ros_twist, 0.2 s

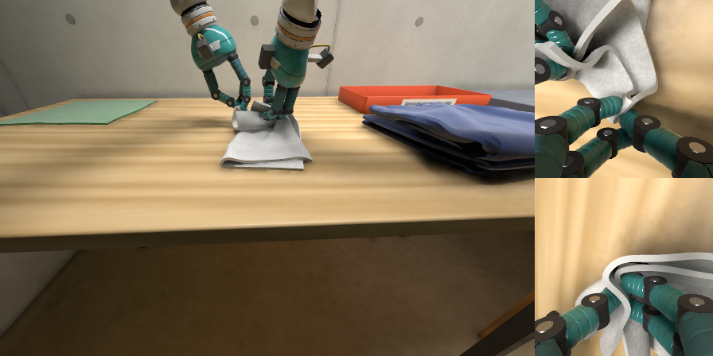R 623 -6 51, 51 22 -83, -76 -33 -55, 0, tips 0 -10 147, 12 6 147, -12 5 148. L 668 66 54, 5 -38 -92, 2 93 -38, 0, tips 0 4 145, 12 -8 147, -12 7 142. Base. Head 0 32. Camera 188 0 154, 85 0 -53, 0 -100 0

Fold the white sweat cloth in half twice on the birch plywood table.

right_twist: {linear: {x: 0.011, y: -0.007, z: 0.007}, angular: {x: -0.05, y: 0.20, z: -0.39}}
right_gripper: {position: 0.000}
right_thumb: {thumb_x: 0.000, thumb_y: 0.076, thumb_z: -0.062}
right_index: {index_x: 0.000, index_y: -0.060, index_z: -0.039}
right_middle: {middle_x: 0.000, middle_y: -0.060, middle_z: -0.043}
left_twist: {linear: {x: 0.010, y: 0.000, z: 0.000}, angular: {x: 0.00, y: 0.04, z: 0.09}}
left_gripper: {position: 0.000}
left_thumb: {thumb_x: 0.000, thumb_y: 0.000, thumb_z: 0.000}
left_index: {index_x: 0.000, index_y: 0.000, index_z: 0.000}
left_middle: {middle_x: 0.000, middle_y: 0.000, middle_z: 0.000}
cmd_vel: {linear: {x: 0.000, y: 0.000}, angular: {z: 0.00}}
head: {pan: 0.00, tilt: 0.00}
